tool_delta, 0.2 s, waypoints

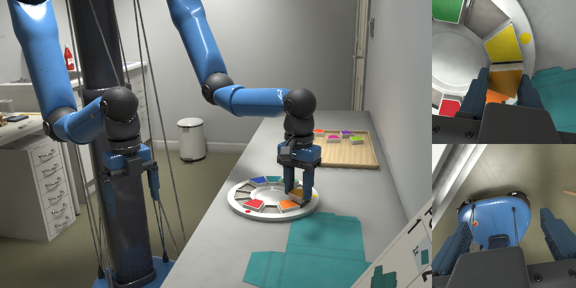R -211 386 767, 0 100 0, -83 0 -55, 94. L 180 428 855, 0 100 0, 75 0 -66, 40. Camera 474, -2 32 95, 100 6 0

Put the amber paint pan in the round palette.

L500500504500500500494
